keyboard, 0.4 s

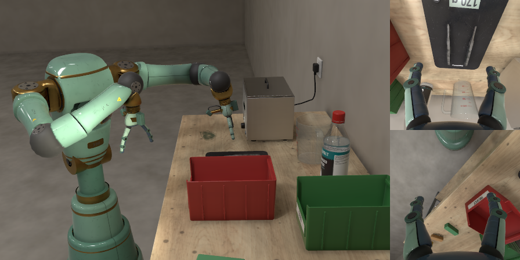R -184 468 1067, 0 100 0, 74 0 67, 83, tips 0 -50 96, 0 49 97. L 97 525 1273, 21 98 -1, 5 0 100, 83, tips 0 50 96, 0 -49 97. Camera 1562, -2 38 93, 100 5 0

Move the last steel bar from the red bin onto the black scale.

esc
